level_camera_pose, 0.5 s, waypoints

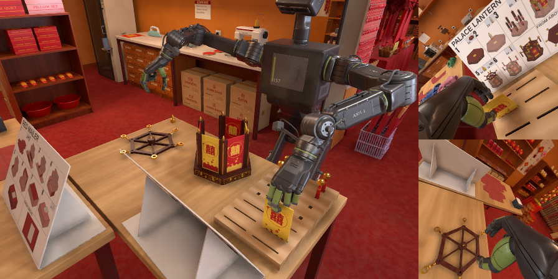R -236 382 1107, 0 100 -1, -96 0 -28, 52, tips 15 13 124, 24 81 126, 6 80 125, -10 40 66, -21 39 59. L 189 501 528, 0 100 0, 71 0 71, 24, tips 15 -27 124, 23 -66 125, 6 -67 126, -10 -40 66, -22 -39 60. Base. Camera 626, 0 50 87, 100 0 0
R441595527500600499404500472052t500500500i500500500m500500500r500500500l500500500 L547625382500600500571500571024t500500500i500500500m500500500r500500500l500500500 B500500500

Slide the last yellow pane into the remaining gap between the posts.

L547627382499600500570500571024m500499500r500500499
